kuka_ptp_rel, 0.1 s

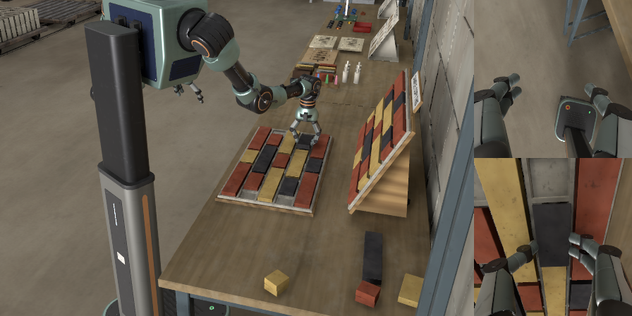R joints 35 -5 53 -4 -88 63, 594 -190 907, 1 0 -100, 51 -86 0, 43, tips 0 -30 145, 12 30 147, -12 30 146. L joints -17 9 132 -1 -92 102, 400 291 1010, 39 14 -91, 16 -98 -8, 102, tips 0 60 146, 12 -59 147, -12 -59 147. Torso joints 879. Base. Camera -828 -1283 1791, 61 63 -48, 72 -69 0

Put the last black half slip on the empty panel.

R: GRIP(30.3)
R: SET_thumb({thumb_x 0.0, thumb_y -7.7, thumb_z 1.6})
R: SET_index({index_x 0.0, index_y 6.5, index_z 1.0})
R: SET_middle({middle_x 0.0, middle_y 6.0, middle_z 1.0})
L: GRIP(102.0)
